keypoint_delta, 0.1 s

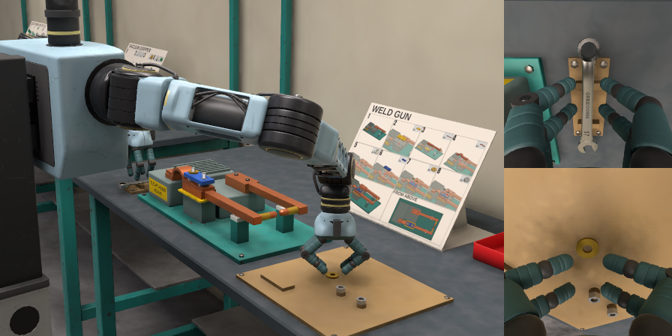R 170 603 1320, -1 99 -17, 100 0 -3, 28, tips 19 -22 109, 19 22 109, -19 22 109, -19 -22 109. L -320 570 1946, 0 100 0, -54 0 84, 27, tips 19 22 131, 19 -22 131, -19 -22 131, -19 22 131. Base. Camera 611, 0 27 96, 100 -1 0

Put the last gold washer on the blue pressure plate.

R501514501505499499494499500t500505500i500495500m500495500r500505500 L500500500498500504502500496t500500500i500499500m500499500r500501501 B500500500
